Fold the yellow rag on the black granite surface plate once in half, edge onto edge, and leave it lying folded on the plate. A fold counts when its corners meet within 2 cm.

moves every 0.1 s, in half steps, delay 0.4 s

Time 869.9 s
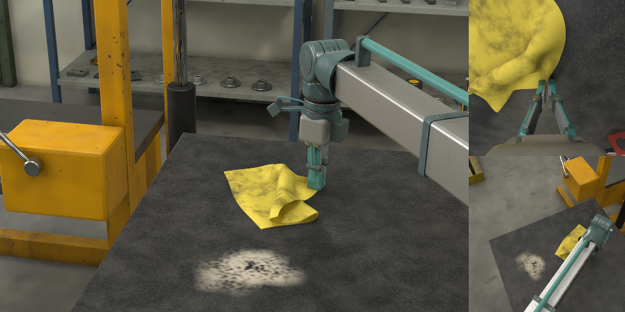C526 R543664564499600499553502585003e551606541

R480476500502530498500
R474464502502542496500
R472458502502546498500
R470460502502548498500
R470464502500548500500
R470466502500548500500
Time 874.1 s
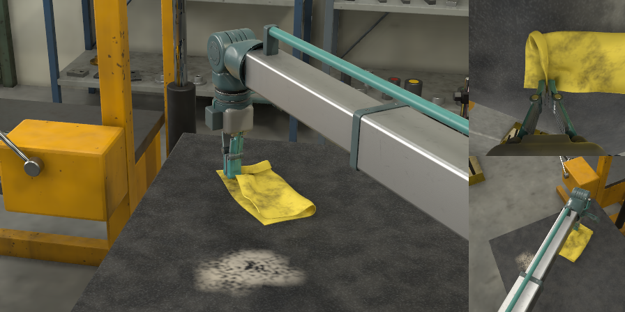C526 R504662572500600500544500410003e515605550

hold
R500500500500500500527
hold
hold
hold
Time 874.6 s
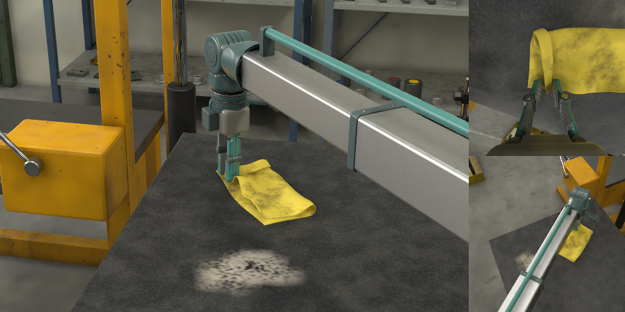C526 R503663573500600500543500410021e514605551

R500498500
R500488500
R500480500
R500482500
hold
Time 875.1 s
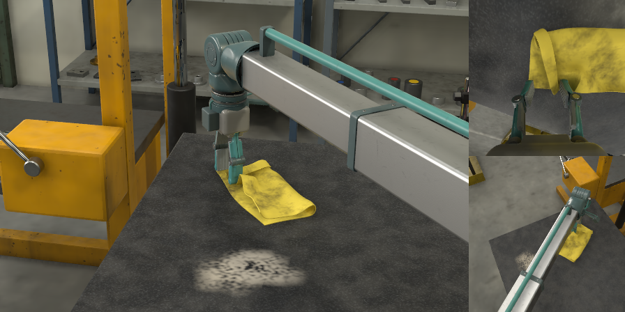C526 R503663573500600500543500410048e514605551

hold
hold
hold
R500488500
R500478500
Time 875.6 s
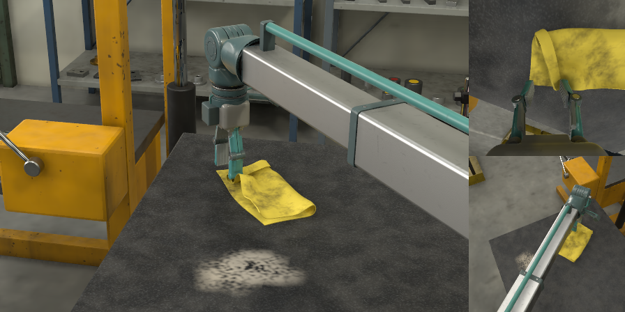C526 R503660573500600500543500410048e514603551

R500470500
R500470500500500498500
R500478500
hold
hold
hold
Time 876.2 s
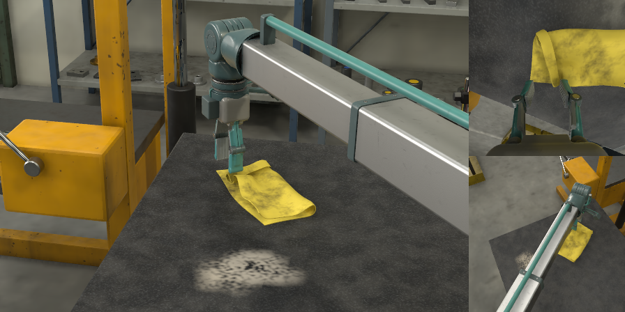C526 R503656573500600500543500410048e514599551

hold
R510500496500494500500
R518500492500486502500
R524500488498482502500
R524500488498480502500
R516500492500486500500
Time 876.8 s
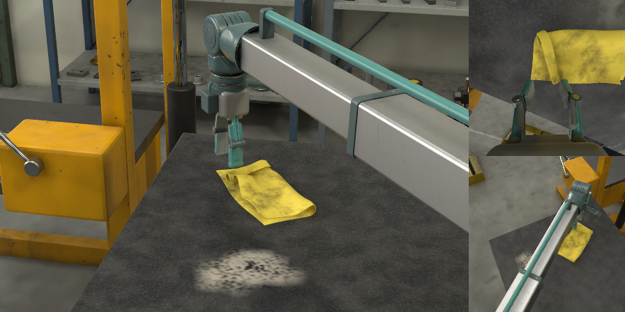C526 R503654573500600500544500410048e514598551

hold
hold
hold
R496510506500496500500
R494522512500494500500
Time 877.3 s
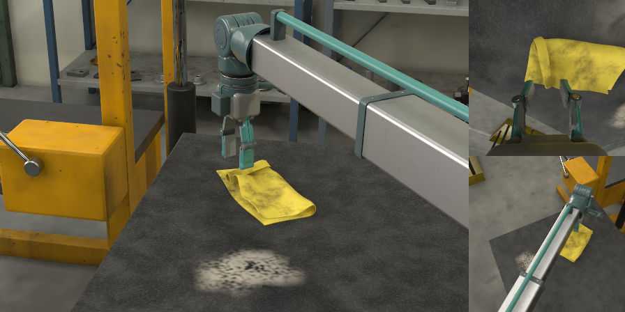C526 R507654571500600500554500416048e518598549

R494532512500494500500
R498536506
R500536498500496500500
R502534494
R502524496
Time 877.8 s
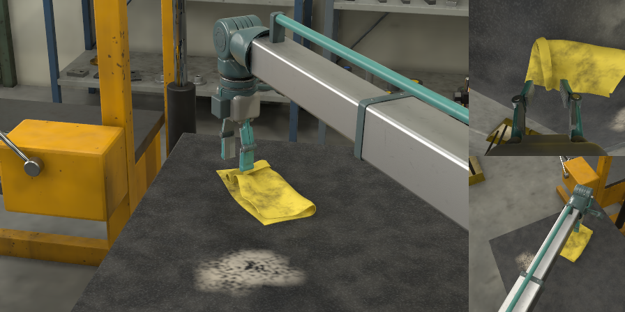C526 R506657572500600500556500417048e518600550

hold
R500504498
hold
hold
R500500500
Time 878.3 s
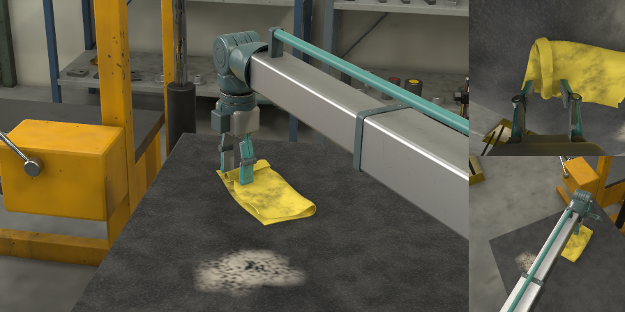C526 R507663572500600500557500418048e518606550

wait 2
R494500512500502500500
R490500522
R484500530
R484500530500500498500
R488500520
R492500510
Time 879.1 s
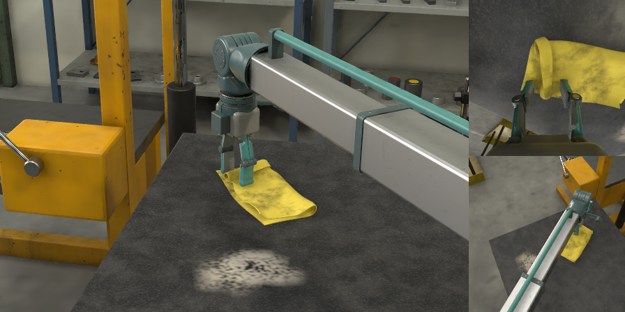C526 R506663573500600500557500418048e517606551

hold
hold
hold
R504490504500504500500
R506482506500506502500
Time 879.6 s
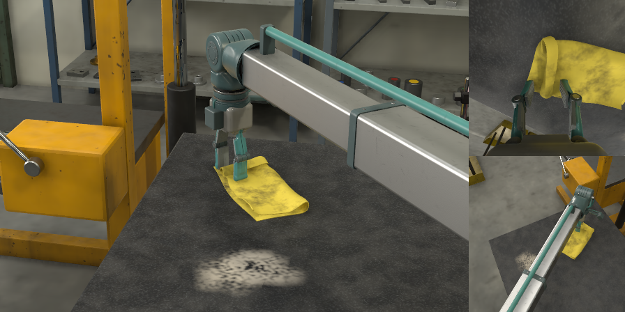C526 R504663577501600500557499418048e514606555

R512478512500512502500
R518480516500516502500
R522488520500520500500
R522494522500522500500
R516498516
hold
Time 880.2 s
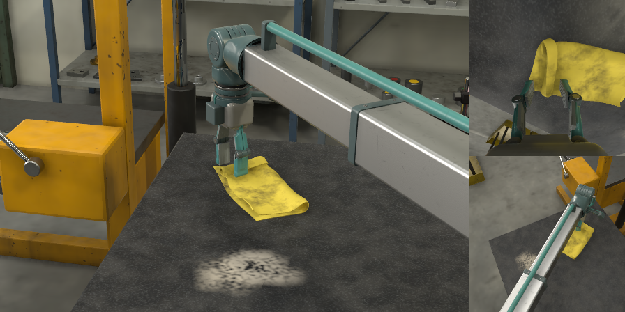C526 R505661578500600500553500415048e516603556

hold
hold
R504506504500498500500
R508512508500496500500
R508518510500494500500
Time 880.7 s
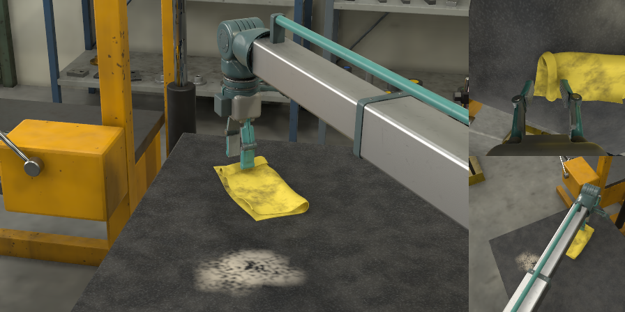C526 R508659582500600500543500410048e519602559

R506518508
R502514504
hold
hold
hold
R494500510
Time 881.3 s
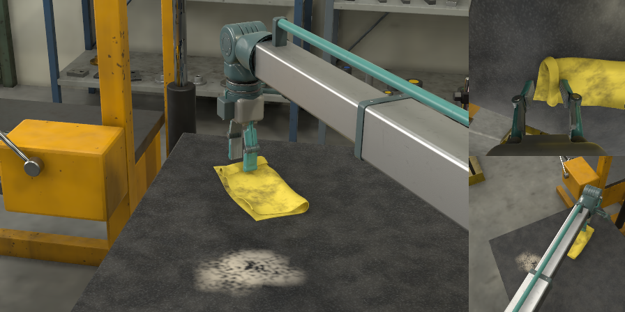C526 R509662583500600500546500411048e520605561

R488498522502498498500
R480496532
R478492534
R484492524
hold
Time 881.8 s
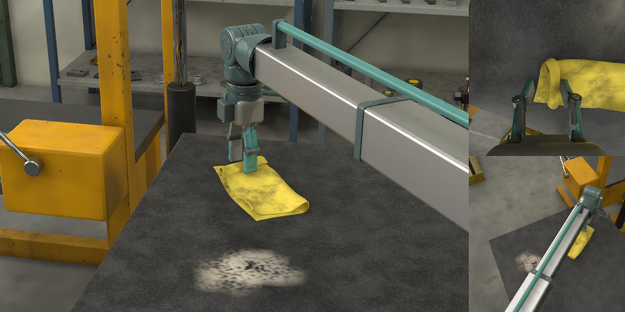C526 R509663585500600500546500411048e519605562

hold
hold
hold
R502500514502506502500
R502498526506512504500
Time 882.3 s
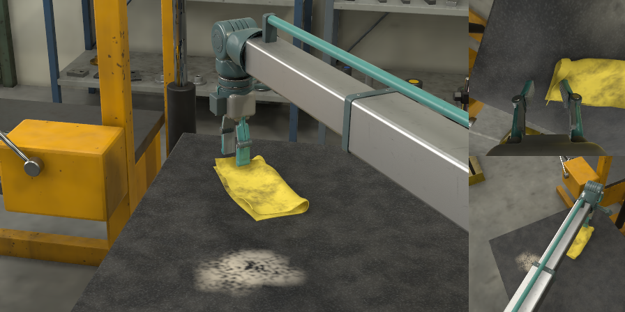C526 R506662589501600501547500412048e516604566

R504498536510516506500
R502498538512514508500
R500498536512508508500
R496496532514504508500
R494484526512502506500
R494472520510500504500
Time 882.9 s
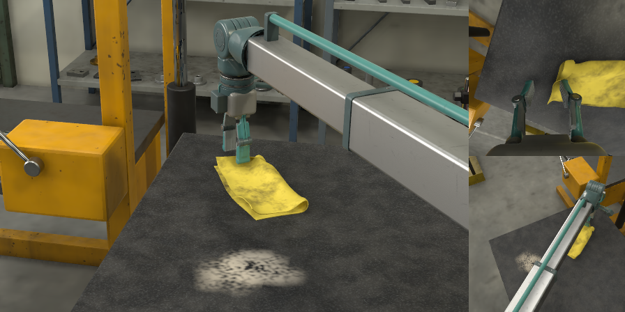C526 R506661593499600504541505409048e518604568

R496472512
R500484506504500502500
R500496502
hold
hold
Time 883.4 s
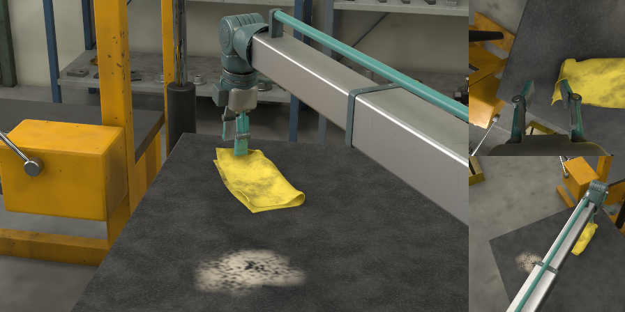C526 R505658599494599513538514409048e519601569

hold
R502490496498500498500
R504480492496500498503
R508474484492500496500
R512478476488500494506
R516484470484500494500
